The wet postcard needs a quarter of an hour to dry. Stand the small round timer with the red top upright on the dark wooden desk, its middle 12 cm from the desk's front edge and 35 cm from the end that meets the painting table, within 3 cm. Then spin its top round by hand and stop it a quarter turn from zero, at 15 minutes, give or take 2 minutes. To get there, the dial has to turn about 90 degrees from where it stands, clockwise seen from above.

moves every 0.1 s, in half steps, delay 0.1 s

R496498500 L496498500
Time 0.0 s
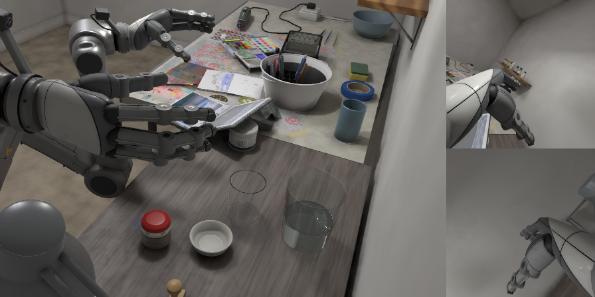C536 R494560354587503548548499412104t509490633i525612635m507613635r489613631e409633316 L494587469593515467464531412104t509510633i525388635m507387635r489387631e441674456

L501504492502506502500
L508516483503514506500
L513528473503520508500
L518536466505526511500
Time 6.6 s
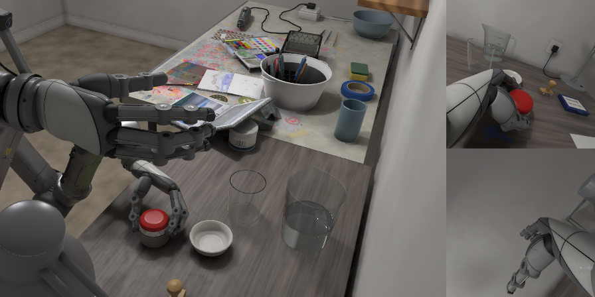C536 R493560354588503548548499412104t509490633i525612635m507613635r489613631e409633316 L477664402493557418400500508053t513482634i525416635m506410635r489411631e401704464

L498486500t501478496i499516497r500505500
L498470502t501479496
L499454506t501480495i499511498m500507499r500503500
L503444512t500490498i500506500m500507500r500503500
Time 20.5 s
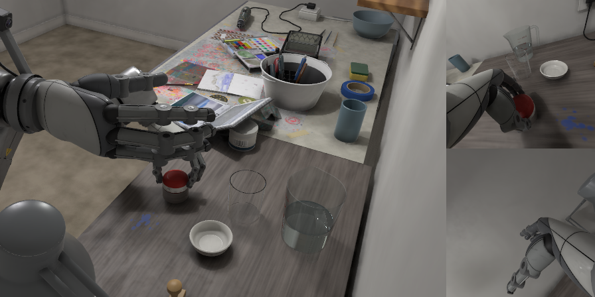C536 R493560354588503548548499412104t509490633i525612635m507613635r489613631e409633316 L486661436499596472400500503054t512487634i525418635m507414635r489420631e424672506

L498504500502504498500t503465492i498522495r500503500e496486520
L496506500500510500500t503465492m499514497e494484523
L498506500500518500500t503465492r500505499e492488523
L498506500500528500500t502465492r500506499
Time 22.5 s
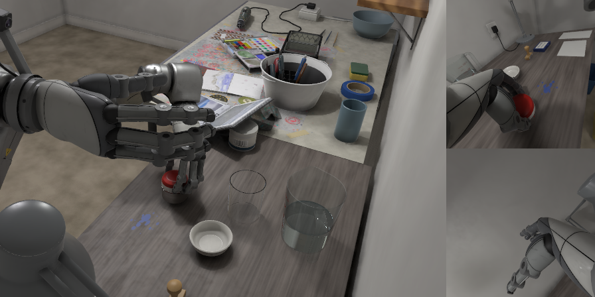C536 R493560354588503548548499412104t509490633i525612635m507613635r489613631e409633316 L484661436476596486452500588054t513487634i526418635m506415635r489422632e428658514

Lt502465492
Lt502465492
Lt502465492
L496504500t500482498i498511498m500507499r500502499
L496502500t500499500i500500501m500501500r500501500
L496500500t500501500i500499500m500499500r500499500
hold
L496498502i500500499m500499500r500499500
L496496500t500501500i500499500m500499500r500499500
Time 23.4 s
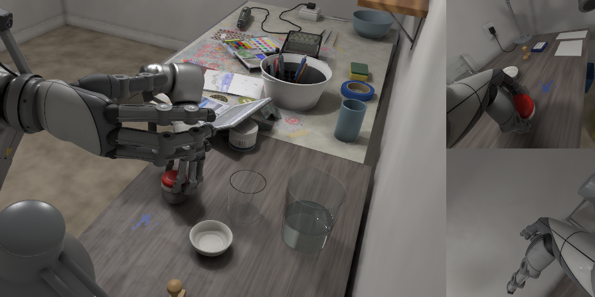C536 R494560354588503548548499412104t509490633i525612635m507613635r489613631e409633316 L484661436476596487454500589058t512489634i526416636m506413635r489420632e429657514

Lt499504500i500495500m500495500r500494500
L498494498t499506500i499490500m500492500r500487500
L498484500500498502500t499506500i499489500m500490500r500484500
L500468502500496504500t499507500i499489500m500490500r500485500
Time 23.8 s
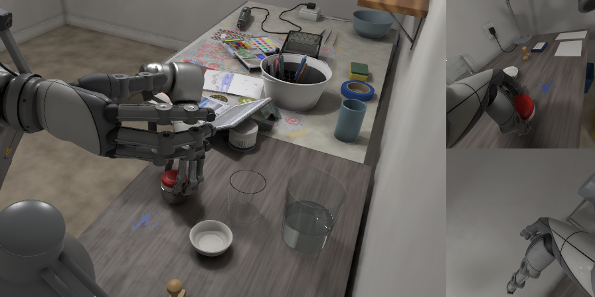C536 R493560354588503548548499412104t509490633i525612635m507613635r489613631e409633316 L484660436475596487454500589070t511494634i525408635m506406635r488410632e429657514

L501458506495490508500t499508500i500490500m500490500r500488500e510488497
L503452512493482511500t499509500i500490500m500490500r500489500e506488501
L504454519490476515500t499509500i500490500m500489500r500490499
L508460521488474517500t499508499i499495500r500491499
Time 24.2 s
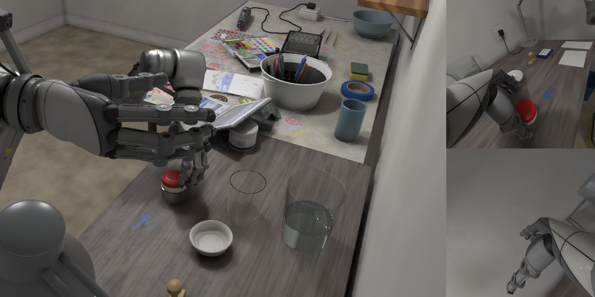C536 R494560354588503548548499412104t509490633i525612635m507613635r489613631e409633316 L485651438470594480445500584095t510504634i525394636m507393635r488393632e430654514

L508468523486472519500i500496499
L508472525484472518500r500498500
L507474527482472516500
L507478529482472516500
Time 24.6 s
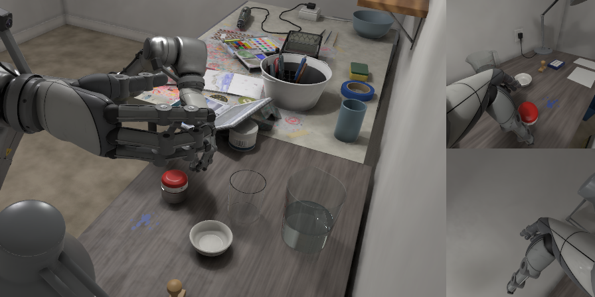C536 R493560354587503548548499412104t509490633i525612635m507613635r489613631e409633315 L487645443464586463429500570104t509510633i525388635m507387635r488387631e428653518

L509480531482472516500
L511482533482472514500
L510484535483472512500
L510486539481472512500
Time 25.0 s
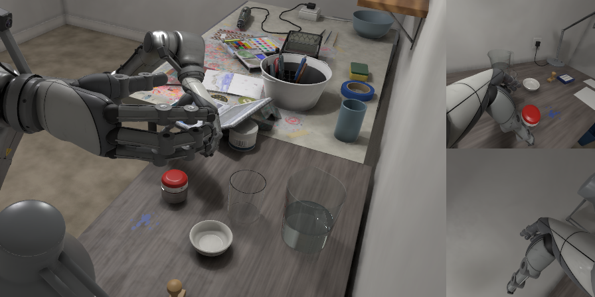C536 R493560354587503548548499413104t509490633i525612635m507613635r489613631e409633315 L489640449465575444416500554104t509510633i525388635m507387635r488387631e423655521

L510488539481474510500
L508490535485480507500
L506492523489486505500
L501496510
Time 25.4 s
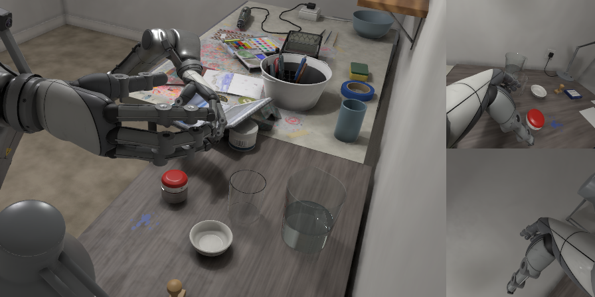C536 R493560354587503548548499413104t509490633i525612635m507613635r489613631e409633315 L492638457471565430408500538104t509510633i525388635m507387635r488387631e417659524

hold
hold
hold
hold
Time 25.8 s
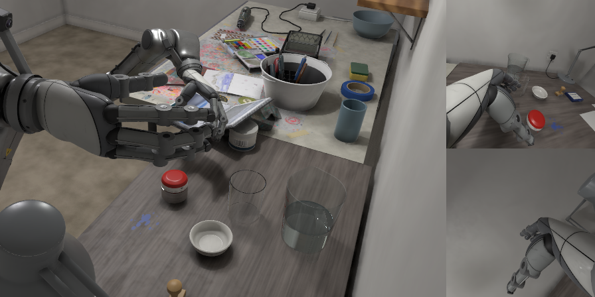C536 R493560354588503548548499412104t509490633i525612635m507613635r489613631e409633315 L492638457472564428407500537104t509510633i525388635m507387635r488387631e416660525

hold
hold
hold
hold
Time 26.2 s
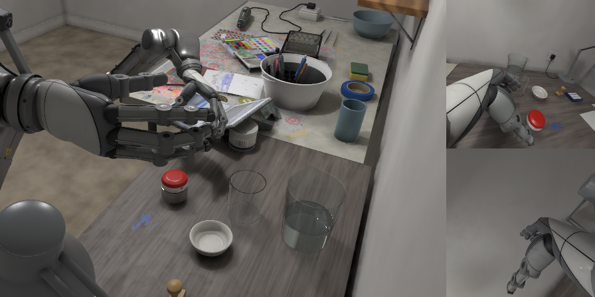C536 R493560354588503548548499412104t509490633i525612635m507613635r489613631e409633315 L492638457472564429407500537104t509510633i525388635m507387635r488387631e416660525

hold
hold
hold
hold
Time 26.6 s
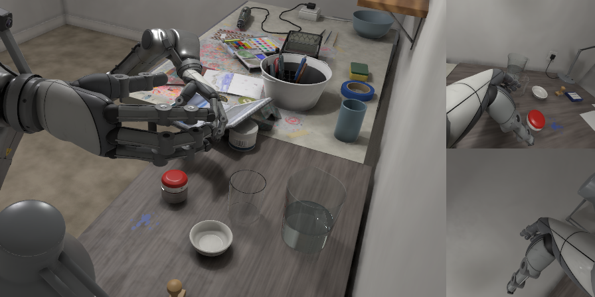C536 R493560354588503548548499412104t509490633i525612635m507613635r489613631e409633315 L492638457472564429407500537104t509510633i525388635m507387635r488387631e416660525

hold
hold
hold
hold
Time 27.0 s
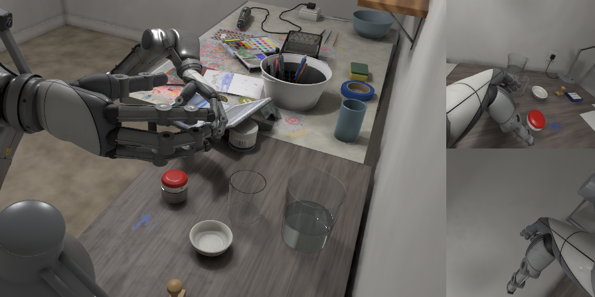C536 R493560354588503548548499412104t509490633i525612635m507613635r489613631e409633315 L492638457472564429407500537104t509510633i525388635m507387635r488387631e416660525

done
